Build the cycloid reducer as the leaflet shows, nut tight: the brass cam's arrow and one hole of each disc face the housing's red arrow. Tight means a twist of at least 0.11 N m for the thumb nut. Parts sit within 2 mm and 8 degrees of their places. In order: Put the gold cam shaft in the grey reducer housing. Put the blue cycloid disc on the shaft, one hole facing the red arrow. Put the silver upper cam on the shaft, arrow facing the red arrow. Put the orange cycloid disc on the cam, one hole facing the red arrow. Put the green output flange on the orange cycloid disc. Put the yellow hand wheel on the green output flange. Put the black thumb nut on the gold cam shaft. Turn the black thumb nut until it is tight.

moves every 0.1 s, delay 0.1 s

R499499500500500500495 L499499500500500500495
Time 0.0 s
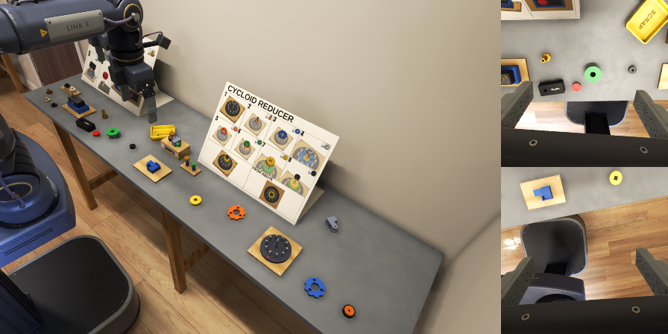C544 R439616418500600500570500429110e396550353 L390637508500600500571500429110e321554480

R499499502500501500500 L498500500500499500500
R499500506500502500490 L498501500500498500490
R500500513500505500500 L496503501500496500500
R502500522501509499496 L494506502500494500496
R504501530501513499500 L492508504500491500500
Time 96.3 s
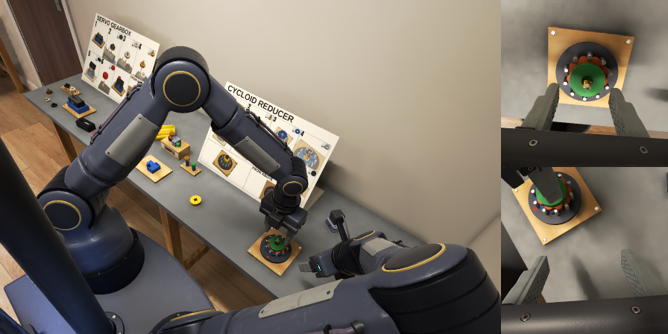C544 R554676354480588543591500542079e546566281 L532681375500600500579500439054e474568376

L467494523500504500500
L463495526500505500500
L460497527500506500500
L460498526500506500503
L464499525500506500500
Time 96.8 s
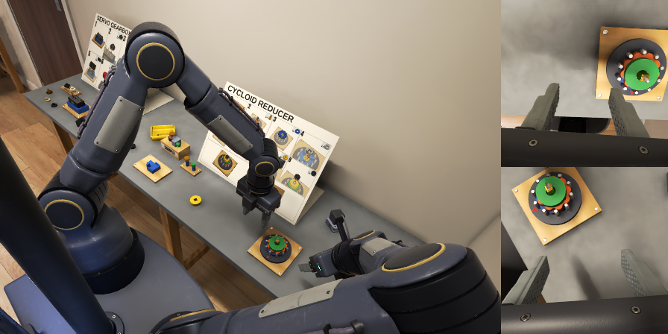C544 R554676354480588543591501542079e546566281 L514678387500600500574500433054e461561383

L468501523500506500500
L469503522500506501500
L470504521500506501495
L470506520500506500500
L470508519500507500494
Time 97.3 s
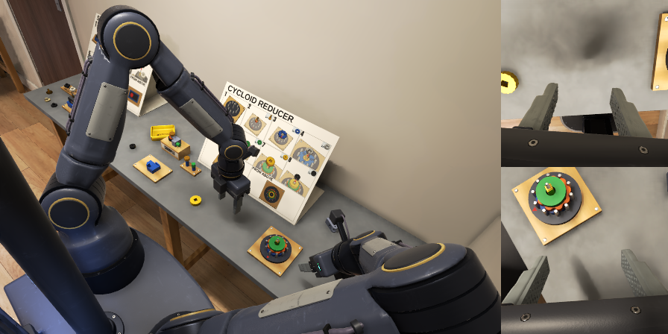C544 R554676354480588543591501542079e546566281 L496679399500600500566500425057e449558391

L469511520500508500504
L470512521500507500500
L472513521500507500500
L473514520501508500500
L476513516501507500500
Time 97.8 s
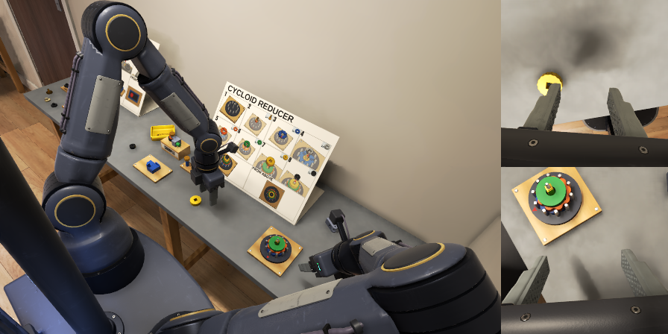C544 R554676354480588543591500542079e546566281 L480685409500600500555499416051e441559399

L481510512500506500500
L486507509500504500500
L491505505500502500500
L496502502
hold
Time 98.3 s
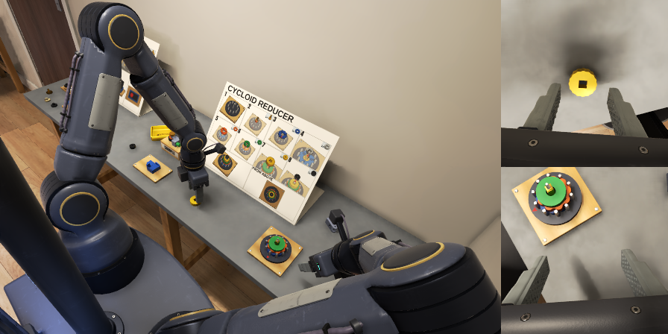C544 R554676354480588543591500542079e546566281 L471690416500600500546500411051e438561404

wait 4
L500500499
hold
hold
hold
L499500500500499500503
L499502500500498500497
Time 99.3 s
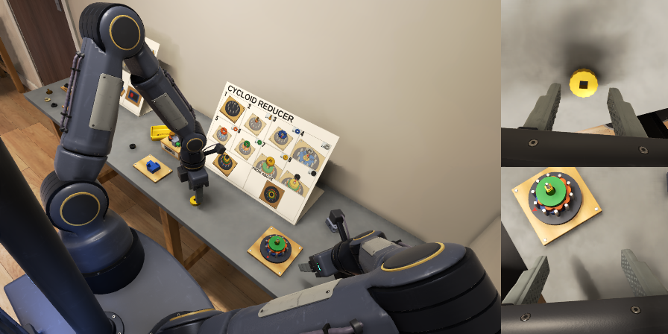C544 R554676354480588543591500542079e546566281 L471690416500600500546500411051e439561404

L499504500500496500500
L499506500500494500496
L499507500500493500500
L499508500500493500500
L499508500500493500500
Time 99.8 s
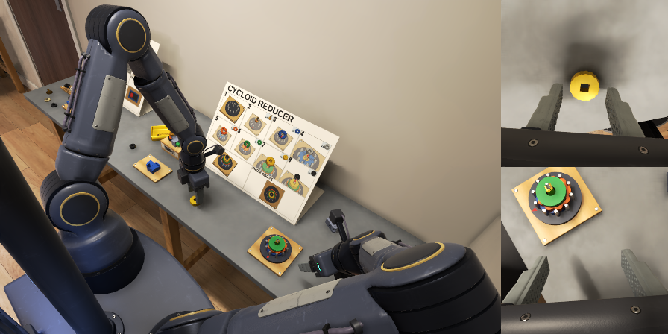C544 R554676354480588543591500542079e546566281 L471693416500600500554500416047e441563405

L499509500500492500500
L500508500501493500500
L499506500501494500503
L499504500500495500500
L499503499
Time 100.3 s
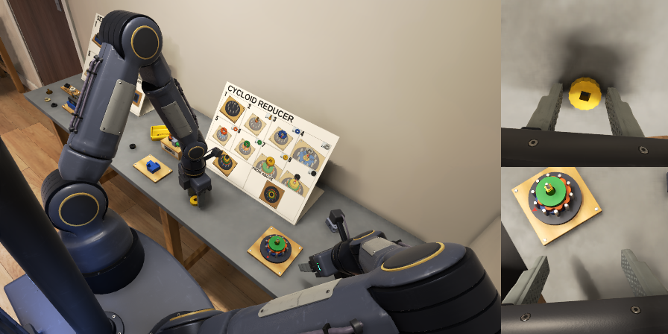C544 R554676354480588543591500542079e546566281 L471698416500600500564500423047e447565405

L499501499500499500500
L499500499500500500495
hold
hold
L499499500500500499505
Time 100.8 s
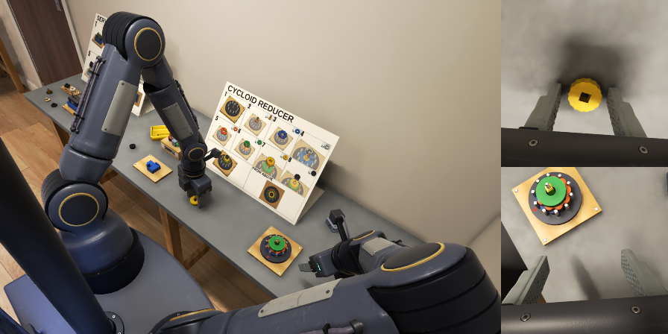C544 R554676354480588543591500542079e546566281 L471698416500600500566500425050e447566406

hold
L499500500500500500500
hold
hold
hold
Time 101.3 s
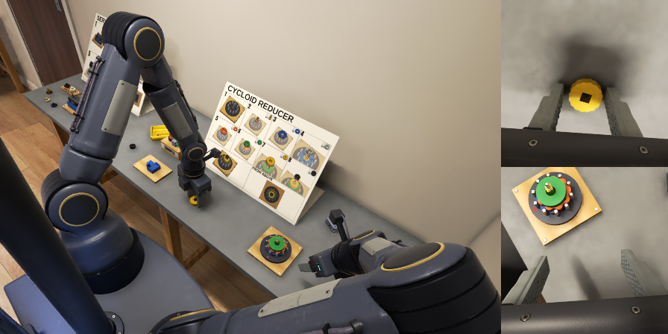C544 R554676354480588543591500542079e546566281 L471699416500600500566500425045e447566406

L500499499500500500460
L500499499500500500460
L499499500500500500460
L499499500500500500464
hold
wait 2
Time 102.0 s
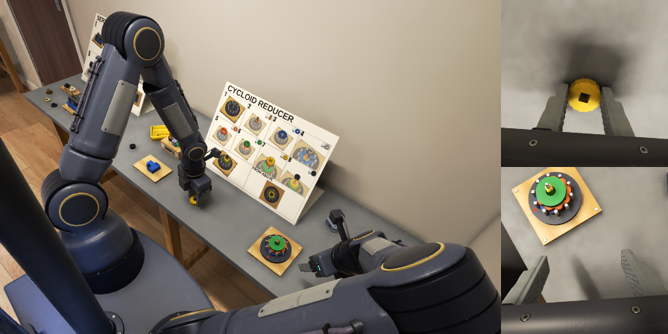C544 R554676354480588543591500542079e546566281 L471698416500600500566500425034e447566406

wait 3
L499496499
L500492499
L501484498500499500500
L502479497500498500500
L505478495500498500500
L508480493500497500500
